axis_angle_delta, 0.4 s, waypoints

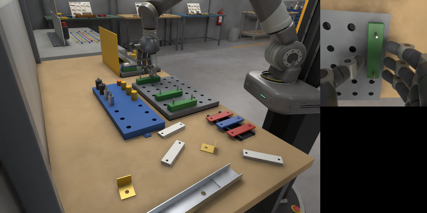R 605 -209 947, 2 -4 -100, 40 -92 5, 35, tips 0 -30 175, 30 28 178, 0 28 178, -30 28 178. Base. Camera 677 758 1282, -12 -87 -48, -99 12 3

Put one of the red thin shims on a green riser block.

position: -3.3 4.3 3.1; rotation: 0.30 -0.82 -0.48 0.2; gripper: 3.6; thumb: 0.0 0.0 0.0; index: 0.0 0.0 0.0; middle: 0.0 0.0 0.0; ring: 0.0 0.0 0.0
base: 0.0 0.0 0.0
